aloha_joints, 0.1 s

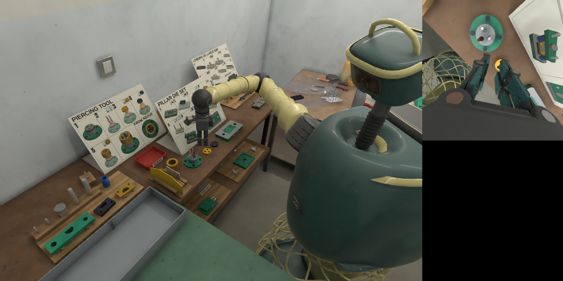R joints 120 97 72 135 96 101 51, 440 -473 112, 0 0 -100, -21 -98 0, 22. Torso joints 529. Base. Camera 605 436 866, -17 -76 -63, -98 22 0
[2.094, 1.690, 1.250, 2.357, 1.669, 1.755, 0.893, 0.19, 0.529, 0.000, 0.000, 0.000]

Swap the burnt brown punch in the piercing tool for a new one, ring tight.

[2.092, 1.655, 1.240, 2.353, 1.675, 1.736, 1.087, 0.19, 0.529, 0.000, 0.000, 0.000]
